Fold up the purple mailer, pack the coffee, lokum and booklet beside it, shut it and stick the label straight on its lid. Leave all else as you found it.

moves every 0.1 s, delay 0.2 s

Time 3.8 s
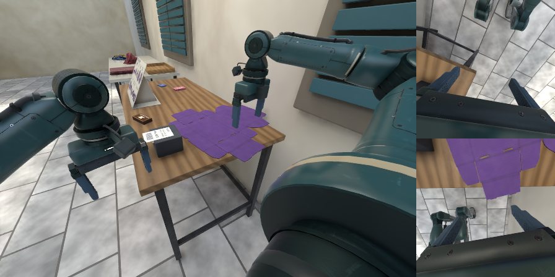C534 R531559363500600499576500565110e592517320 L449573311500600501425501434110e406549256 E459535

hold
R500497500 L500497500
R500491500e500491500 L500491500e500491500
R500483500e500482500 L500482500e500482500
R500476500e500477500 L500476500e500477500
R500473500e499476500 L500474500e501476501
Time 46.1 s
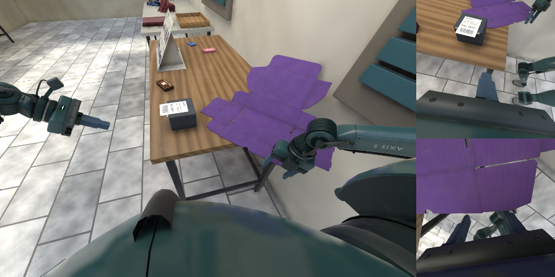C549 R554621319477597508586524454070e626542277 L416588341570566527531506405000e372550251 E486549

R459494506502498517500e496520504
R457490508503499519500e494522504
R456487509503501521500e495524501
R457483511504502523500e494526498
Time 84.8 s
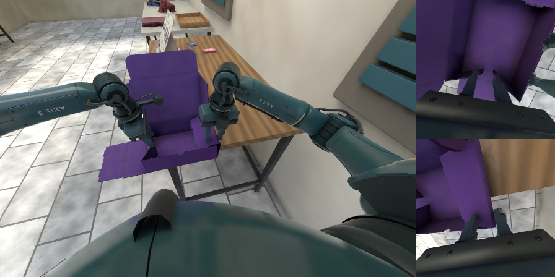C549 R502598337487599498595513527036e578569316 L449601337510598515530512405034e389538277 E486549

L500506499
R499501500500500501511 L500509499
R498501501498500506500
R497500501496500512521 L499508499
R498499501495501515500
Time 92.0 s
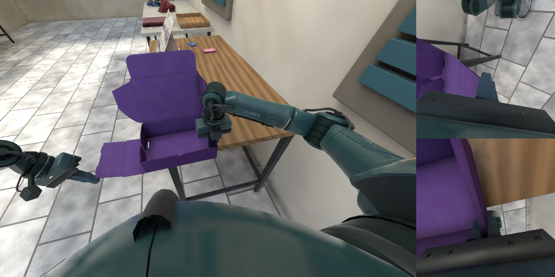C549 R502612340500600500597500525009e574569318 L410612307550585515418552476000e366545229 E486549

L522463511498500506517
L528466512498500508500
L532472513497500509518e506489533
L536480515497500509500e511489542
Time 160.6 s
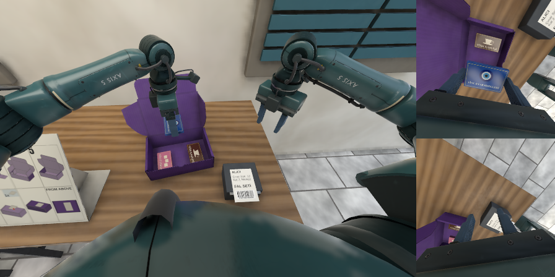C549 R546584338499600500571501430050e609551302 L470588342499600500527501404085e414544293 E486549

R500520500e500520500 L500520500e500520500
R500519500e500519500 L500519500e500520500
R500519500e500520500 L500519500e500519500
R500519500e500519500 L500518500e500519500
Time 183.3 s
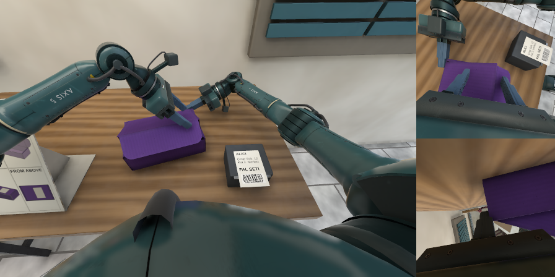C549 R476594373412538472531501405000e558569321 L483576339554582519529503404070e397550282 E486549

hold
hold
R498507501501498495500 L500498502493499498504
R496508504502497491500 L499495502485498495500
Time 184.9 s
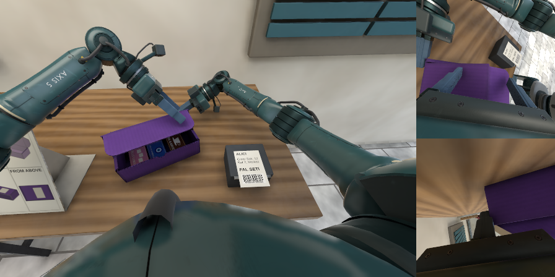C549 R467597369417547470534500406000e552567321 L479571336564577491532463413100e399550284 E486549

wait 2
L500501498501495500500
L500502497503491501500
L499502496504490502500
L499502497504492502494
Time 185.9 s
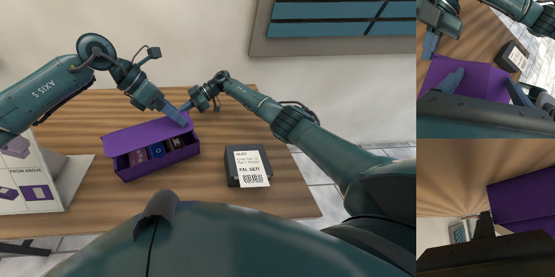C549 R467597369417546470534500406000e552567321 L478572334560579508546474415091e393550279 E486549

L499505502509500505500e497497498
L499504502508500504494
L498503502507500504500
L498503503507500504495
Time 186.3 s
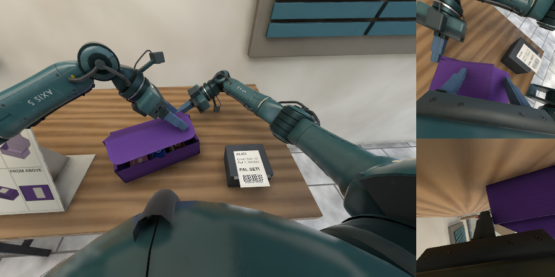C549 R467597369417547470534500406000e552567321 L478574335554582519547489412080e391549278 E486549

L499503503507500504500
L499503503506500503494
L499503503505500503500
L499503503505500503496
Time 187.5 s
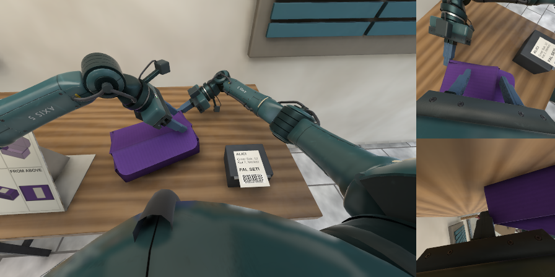C549 R467597370417547471533500406000e552567321 L477577336546581535547512412065e390548277 E486549

L496495500483500498500
L497494498482500497500
L498495498481500497500
L498495497482500499508
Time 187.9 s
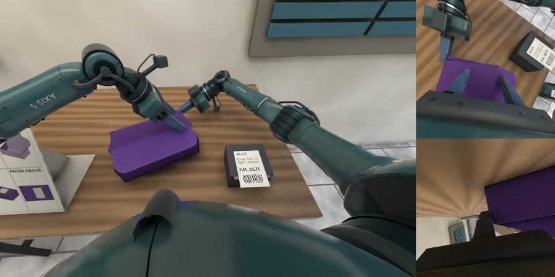C549 R467597369417547470534500406000e552567321 L476576336549585519547493412068e393547280 E486549

L499494496483501501500
L501493494483503504514
L503494491487504509500
L504496489491505513517
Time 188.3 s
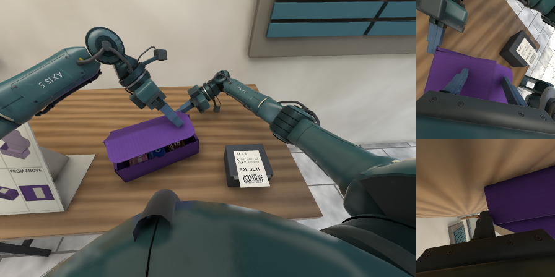C549 R467597369417547470534500406000e552567321 L475573335549587495546469417080e399544285 E486549

L504498489494505516500
L505500491497505517510
L505503492501505517500
L504504493504504517500
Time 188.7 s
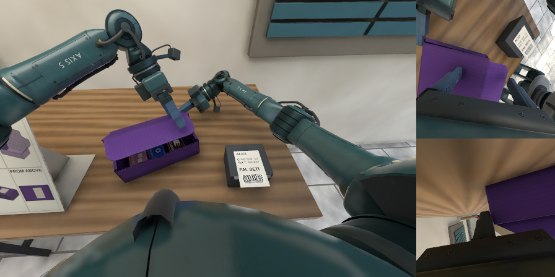C549 R467597369417547470534500406000e552567321 L477572330530593480547467418105e408537291 E486549

L503506495509502515500
L502507497513501512500
L501508498515501510500
L501508499515501508500
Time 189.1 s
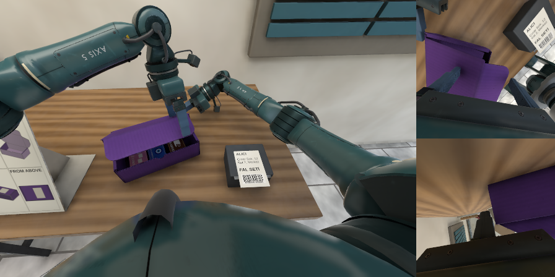C549 R467597369417546470534500406000e552567321 L478574328507599488549487414109e413532293 E486549

L500505500509500504500
L500502500
hold
hold
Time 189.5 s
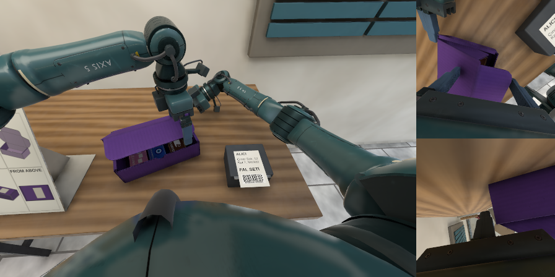C549 R467597369417546470534500406000e552567321 L478576328497600505548506413108e413530292 E486549

R504500497 L499502500497503499500
R507500495 L499503500496505498500
R506501496 L499505501500504500500
L499506502505501502500
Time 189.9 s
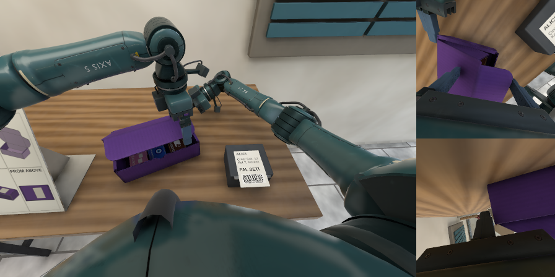C549 R469597368417547470534500406000e555568321 L478577328498600502545503411109e413531292 E486549

R500500500 L499507502507500503500
L498506503507500503500
L497506504506500503500
L497507505505500502497
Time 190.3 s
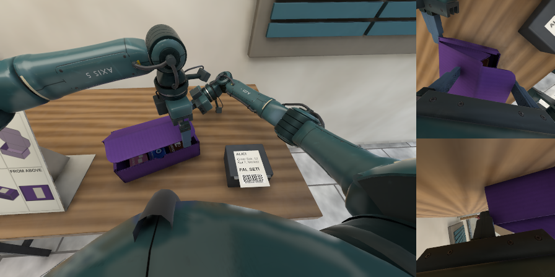C549 R469597368417547470534500406000e556568321 L478579329494599511544513411109e412530292 E486549

L497508505505500502507
L497510506504500502500
L496511508502500502500
L496511508501500501500
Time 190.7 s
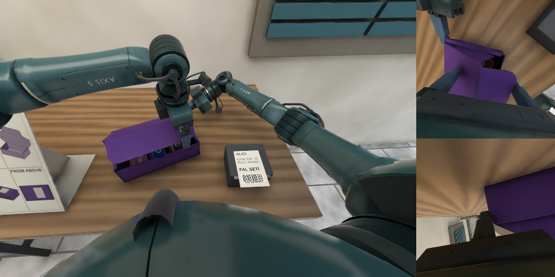C549 R469597368417547471533500406000e556568321 L477581331490597520543523413108e412530292 E486549

L496510507500500500500
L496509507
L496510507
L496510507496500498500
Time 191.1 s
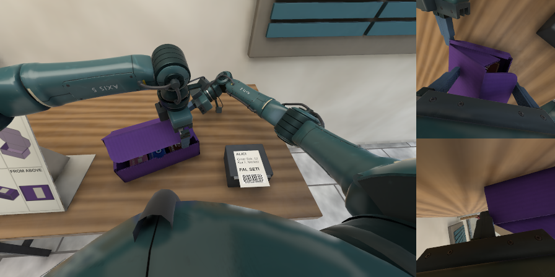C549 R469597368417547471533500406000e556568321 L475584334488596525543528414110e412531292 E486549

L496511507495500498500
L496512507494500498500
L497512507493500497500
L497512506493500497500
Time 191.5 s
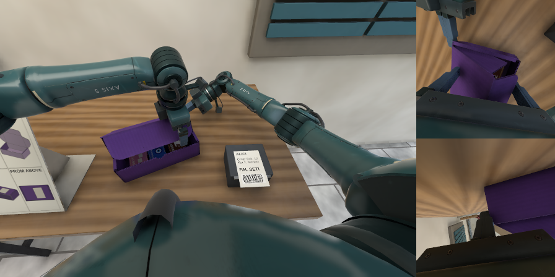C549 R469597368417547471533500406000e556568321 L473586338488596524543527414109e412532292 E486549

L498510503494500497500
L500507499495500498500
hold
hold
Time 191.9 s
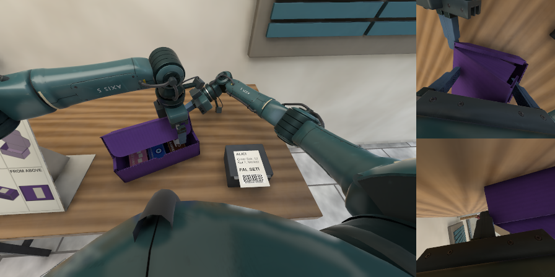C549 R469597368417546470534500406000e556568321 L472587340490597522543524413109e412534292 E486549

L501506497496500498506
L501508496495499498505
L501509495494499498500
L502509495492499497500
L502510494491500497500
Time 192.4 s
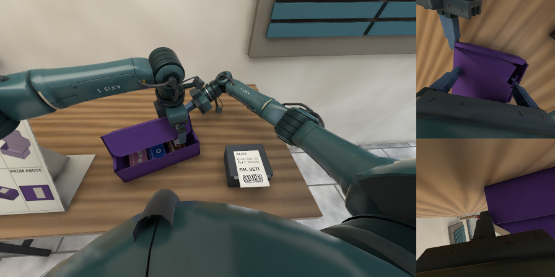C549 R469597368417547470534500406000e556568321 L472587340490597522543524413107e411534292 E486549

L502511494490500496500
L502512493489500496500
L502513493489500495500
hold
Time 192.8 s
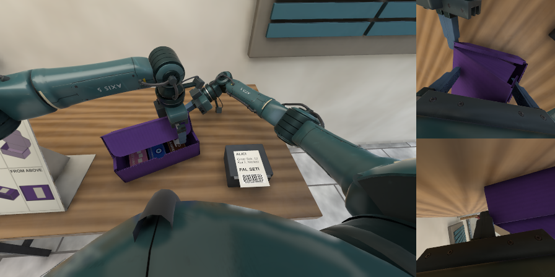C549 R469597368417547470534500406000e556568321 L472588340491598519544521412107e412534293 E486549

hold
hold
hold
L500506498495500499514
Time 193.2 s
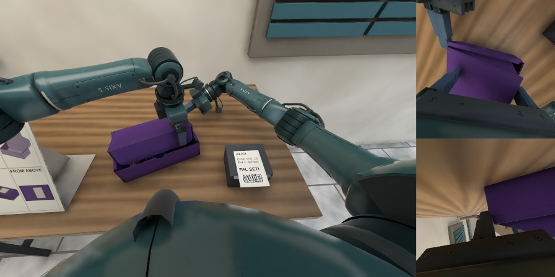C549 R469597368417547470534500406000e556568321 L473589338494599513544515411105e411536293 E486549

L501507497493500498500
L501507496493500497500
L501508496494500497500
L501508495493500497500
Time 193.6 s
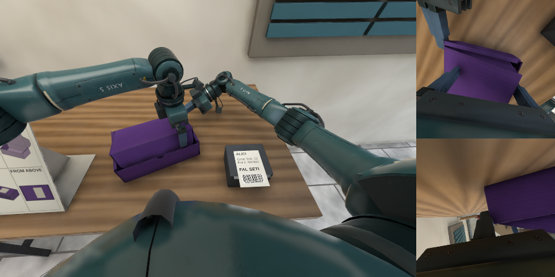C549 R469597368417547470534500406000e556568321 L473590338495599510544511411110e412536293 E486549

L501508494493500497500
L502508493492500497500
L502508494491500497500
L503507495492500497500
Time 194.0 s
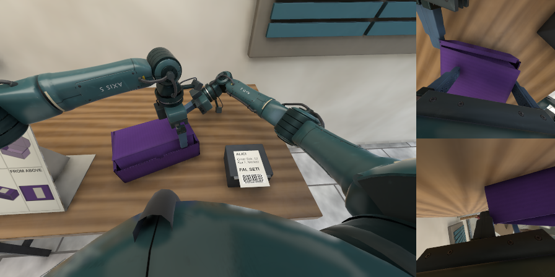C549 R469597368417547470534500406000e556568321 L474591337498600505544506410110e412538292 E486549

L503506495493500497500
L503506495494500497500
L502506495495500497500
L502507495495500498500
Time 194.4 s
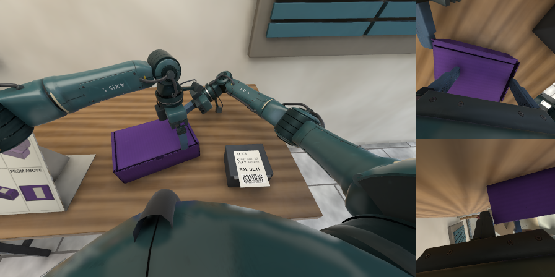C549 R469597368417547470534500406000e556568321 L474592335501600498544498410110e413539293 E486549

hold
hold
hold
R500497500e501495501 L502504495e501500500
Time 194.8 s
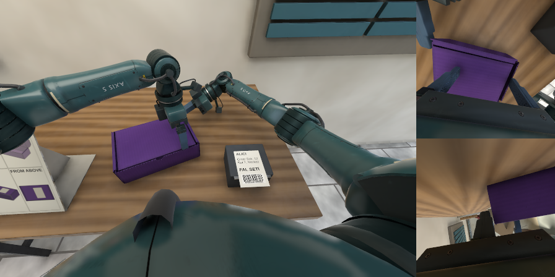C549 R469597368417547470534500406000e556568321 L474592335501600497545497411110e413539293 E486549

R500490500e501488501 L502497495e501493500
R500483500e500482500 L502489496e501487500
R500478500e500478500 L501479499e501481500
R500473500e501476501 L500472500e500476500
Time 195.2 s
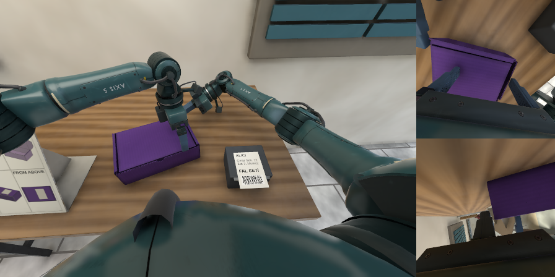C549 R469596368417546470534500406000e556568321 L475594334502600494544494411110e413540293 E486549

R500474500e501477501 L500473500e500476500
R500478500e500479500 L500477500e500478500
R500480500e500480500 L500480500e500480500
R500480500e500480500 L500480500e500480500
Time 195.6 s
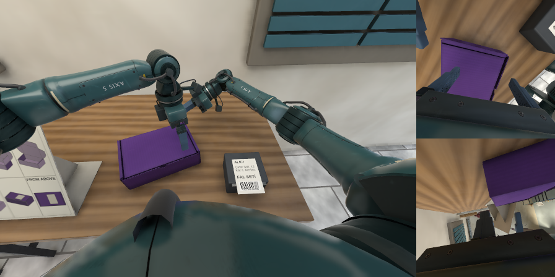C549 R469595368417547470534500406000e556567321 L475592334503600493544493411110e413539293 E486549

R500481500e500480500 L500480500e500480500
R500481500e499480500 L500481500e500480500
R500479500e500479500 L500479500e500479500
R500478500e500479500 L500479500e500479500
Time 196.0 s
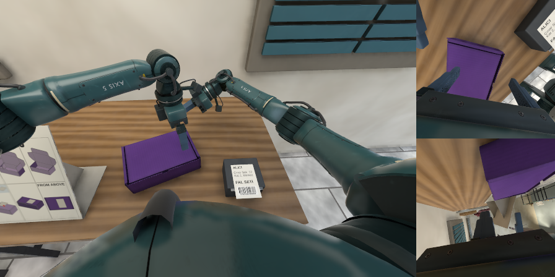C549 R469595368417547470534500406000e556567321 L475592334503600493544493411110e413539293 E486549

R500480500e500479500 L500480500e500480500
R500483500e499480500 L500483500e500481500
R500488500e498483499 L500488500e500484500
L500495500
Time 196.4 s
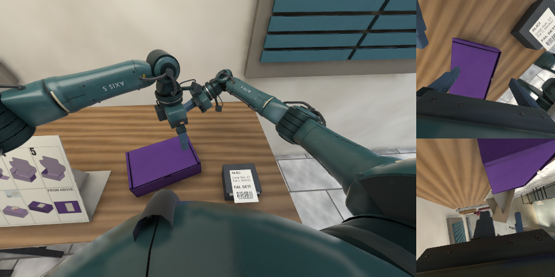C549 R469595368417547470534500406000e556567321 L475593334503600493544493411110e413539293 E486549

hold
hold
hold
hold
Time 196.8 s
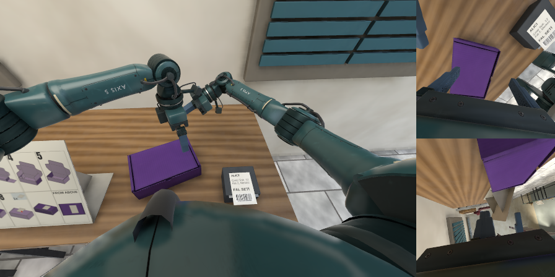C549 R469597368417546470534500406000e556568321 L475594334503600493544493411110e413540293 E486549

hold
B494502491
B483507474
B471512456
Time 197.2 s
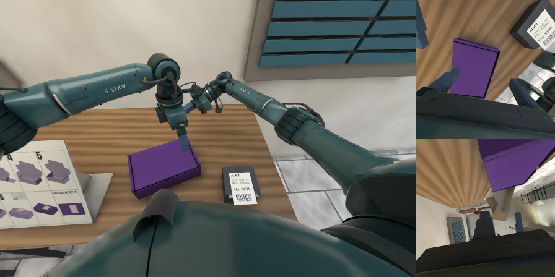C549 R469597368417547470534500406000e556568320 L475594334503600493544493411110e413540292 E486549

B464516445
B462517442
B466515447
B475511460
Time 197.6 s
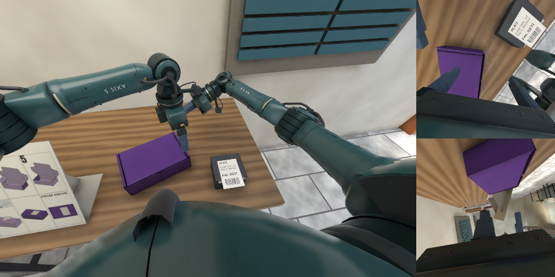C549 R469597368417546470534500406000e556568321 L475594334503600493544493411110e413540293 E486549

B487506479
hold
hold
hold
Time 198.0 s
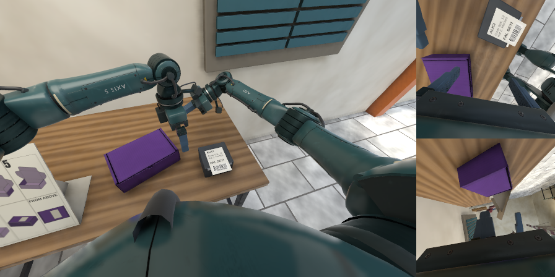C549 R469597368417546470534500406000e556568321 L475594334502600493544493411110e413540293 E486549

hold
hold
hold
R511499490492508505514 L484505501500488501490
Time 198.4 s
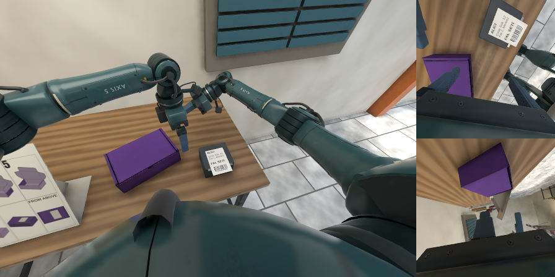C549 R469597368417547470534500406000e556568321 L475594334503600493544493411110e413540293 E486549

R522498478483516510508 L467510501500475501480
R528498473479520513500 L459512500500470501500
R526496473479520513504 L460511500501470501485
R528498473479520513500 L459510502501470502500
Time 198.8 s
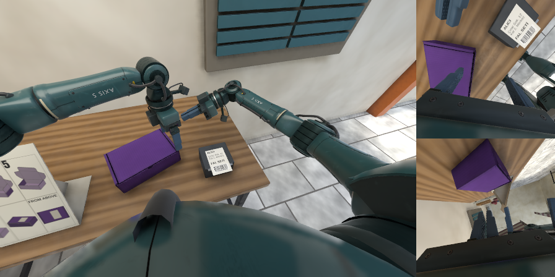C549 R476596361407531480516485403006e573578312 L464597334503600494568493427090e404542288 E486549

R528498473479519513500 L460510502500470502489
R528499474479519513500 L461511502500470501500
R527501474479519513505 L460512503500470501488
R526503473479519513500 L459511503500471502500
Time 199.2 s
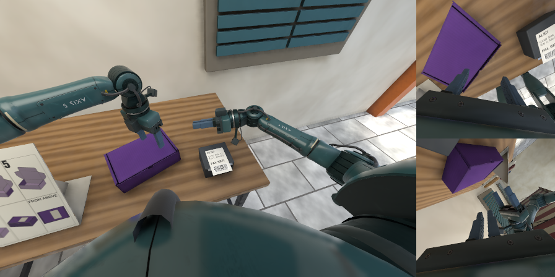C549 R488596349401511502494456410010e594586294 L446602334503600496593496464071e393544281 E486549

R526506473479520513503 L459511503500471502488
R526508474479520513500 L460511502501471502500
R525510475480519513503 L459511501501470502489
R523512474480519513500 L459511501500470502500
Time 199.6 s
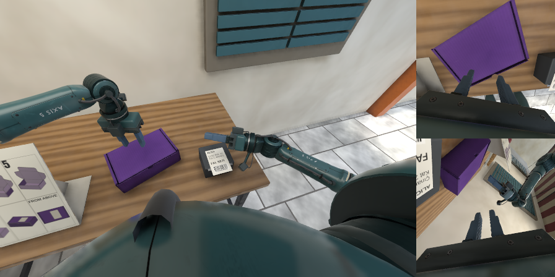C549 R500599337405497530481428433018e606590270 L428607335502600498600498508050e386546274 E486549

R522514473480519513503 L459511502500471501489
R522515473480520513500 L459510503501471501500
R522516473480520512503 L462508502501473502500
R523517473479520512500 L476505501500483502500
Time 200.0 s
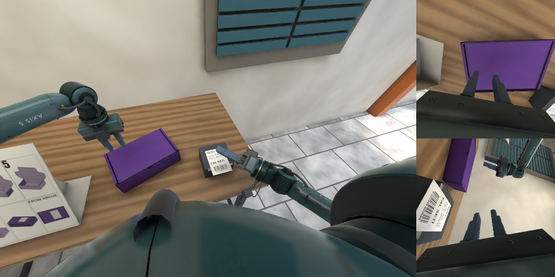C549 R510604326418494557481409463024e604594239 L411611336501600499587499550031e381547267 E486549

R523519474480520513503 L491502500500494501500
R520525477482518512500 L499500500500499500500
R515531482484515510500
R508536492490509506500
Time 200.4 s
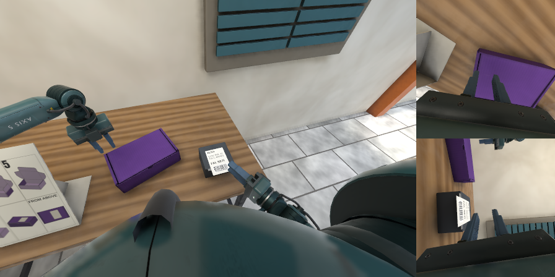C549 R519613314438501578492400496030e591591210 L405613336500600499578500563031e380548266 E486549

R501535500496504502500
R498522503
R498508501
hold
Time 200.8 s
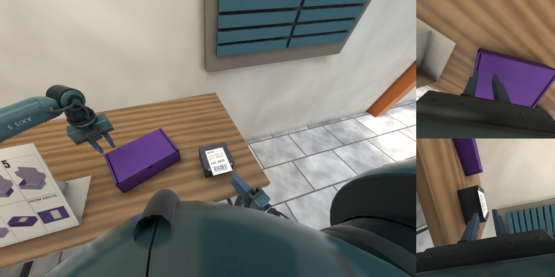C549 R521626312445506583498400505030e581593205 L405613336500600499578500563031e380548266 E486549

hold
hold
hold
R495500508500500500497
R490500516500500500494
